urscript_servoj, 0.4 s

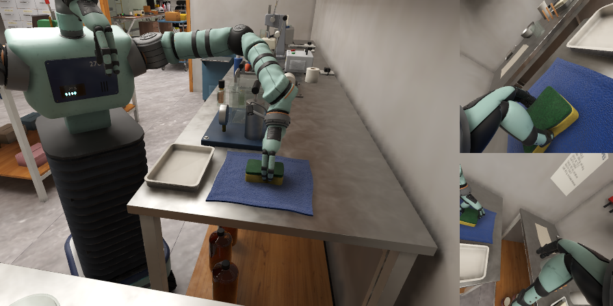R joints 141 51 -87 104 -115 99 -127, 467 -11 299, 0 0 -100, 100 0 0, 81, tips 13 -10 103, 18 89 104, 3 90 105. L joints 98 72 -101 77 142 -44 -27, 628 302 29, -1 1 -100, -71 71 1, 47, tips 13 -11 104, 18 -70 105, 4 -71 105. Torso joints 185. Camera 1082 -151 427, -71 52 -48, 58 82 3
servoj([2.4672, 0.8844, -1.5223, 1.8215, -1.9994, 1.7322, -2.2101]) # right
rq_move(0) # right
set_thumb([0.013, -0.010, 0.103]) # right
set_index([0.018, 0.089, 0.104]) # right
set_middle([0.003, 0.090, 0.105]) # right
servoj([1.7102, 1.2584, -1.7635, 1.3438, 2.4805, -0.7720, -0.4719]) # left
rq_move(105) # left
set_thumb([0.013, -0.011, 0.104]) # left
set_index([0.018, -0.070, 0.105]) # left
set_middle([0.004, -0.071, 0.105]) # left
set_torso([0.185])

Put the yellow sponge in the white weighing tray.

servoj([1.7675, 1.2853, -1.7519, 1.3534, 2.4864, -0.8465, -0.4141]) # left
rq_move(168) # left
set_thumb([0.013, -0.021, 0.103]) # left
set_index([0.018, -0.062, 0.104]) # left
set_middle([0.004, -0.066, 0.105]) # left
